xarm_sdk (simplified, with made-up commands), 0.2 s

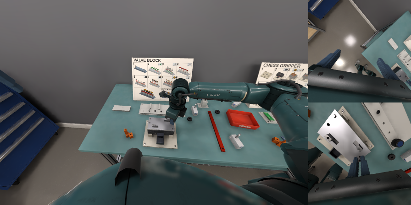R 394 -163 952, -1 0 -100, 74 -67 0, 8. L 403 400 1209, 24 8 -97, 34 -94 0, 110. Base. Head -10 45. Camera 109 -14 1395, 70 -12 -71, -17 -98 0
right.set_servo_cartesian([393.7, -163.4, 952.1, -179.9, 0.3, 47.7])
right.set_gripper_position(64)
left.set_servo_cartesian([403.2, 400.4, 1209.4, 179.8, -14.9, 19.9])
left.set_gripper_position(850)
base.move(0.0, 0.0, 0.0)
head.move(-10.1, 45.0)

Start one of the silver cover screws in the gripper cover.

right.set_servo_cartesian([393.8, -163.4, 946.9, -179.8, 0.3, 47.6])
right.set_gripper_position(1)
left.set_servo_cartesian([403.3, 400.1, 1209.5, 179.8, -14.9, 19.9])
